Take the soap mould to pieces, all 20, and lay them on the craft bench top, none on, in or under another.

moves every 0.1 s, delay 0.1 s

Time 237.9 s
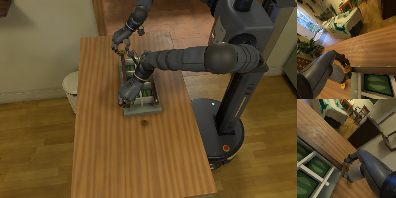C553 R469707486500600501406500466017t516529624i524560625m506563626r490542556l478542551e522638566 L482707405500600501573500569019t514471624i524437625m506437625r490457556l478458551e556617376

R498500503499463500500 L501500499499460499500e474522510
R498500503499469500500 L501500499500467499500t502487497m500504499e480519509
R498500503499483500500 L501500500500482499500
hold
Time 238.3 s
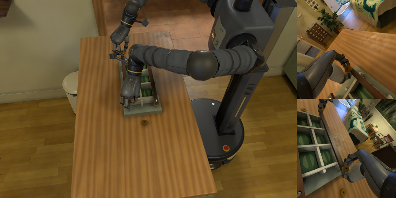C553 R470707486500600500435500424017t516529624i524560625m506563626r490542556l478542551e523644574 L482707405500600501527499596019t514471624i524437625m506438625r490457556l478458551e545627379

hold
hold
R497500503500503499500t497509498i499496499m500494498 L500500500499502500500t501491498i499504499m500502499
R498500503500507499500t499502500i500499500m500499500 L500500499500506500500t500498500i500501500m500501500
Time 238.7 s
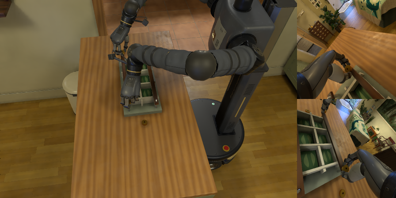C553 R470707486499600500436499423017t516529624i524560625m506563626r490542556l478542551e523645575 L482707405500600500525500597019t514471624i524437625m506438625r490457556l478458551e544628380

R498501503501517499500t500499500i500501500m500501500 L500500499500517500500t500501500i500499500m500499500
R498501502501528499500t500498500i500502500m500502500 L500500499500528500500t500502500i500497500m500497500e517502479
R498501502501538499500t500496499i500503499m500503499e496490485 L500500499500537500500t500503500i500496500m500496500
R499501501500543500500t500495499i499506499m500506499r500500501l500500501 L500500500500544500500t500504500i500495500m500494500r500500501l500500501
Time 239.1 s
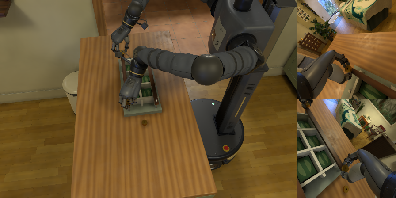C553 R469707487500600500420500440021t516527625i525562626m506565627r490542556l478542551e523641572 L482707404501600500548500588022t514473625i524435625m506436625r490457556l478458551e548628375

R500501500500547500500t500496500i499509499m500506499r500500503l501498503 L500501500501549500500t500504499m500495500r500500503l500502504
R500500501501550500500i499507500r500499503l500499503 L500501500501552500500r500501503l500501503
R500500500501546500500r500498507l500498505 L500500500501548501500t501501500i500499500r500502506l501502505e530510476
R500500499501539500500i500500501r500499505 L501500500501540501500i500499500m500499500r500501504l501500503e522498488
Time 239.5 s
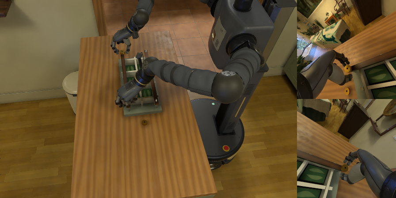C553 R469707487500600499401500515034t515522624i524571625m506571625r490541559l478540554e520638560 L482707404501600500597499525033t514478624i524430625m506430625r490458559l478460554e562632361

R500501500501535500500t500501500l500500503 L500499501501536501500r500500504l500499503e515489497
R500501501500533500500r500500502l501500502 L499498501501534500500r500500502l500500502
R500501500500531499500r500500502 L499498500500531501500r500500502
R500500499501529499500 L500500499500530501500r500500502
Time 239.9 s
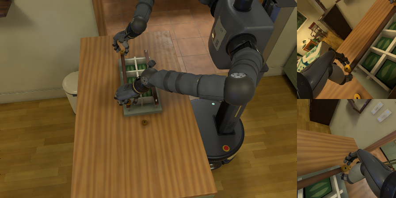C553 R469707487499600499422500563033t516523624i524571626m506571625r490540564l478540558e517638546 L482707405501600500596499471033t515478624i524429625m506429625r490459564l478460558e568631358

R501500499501529500500r500500501l500500501 L500501498500531500500r500500502l501500501
R500500500500531500500 L500500499500534500500r500501501l501500501
R500501500500533500500 L500499501501536500500
R500500500500535500500 L500500502501538500500l500501501
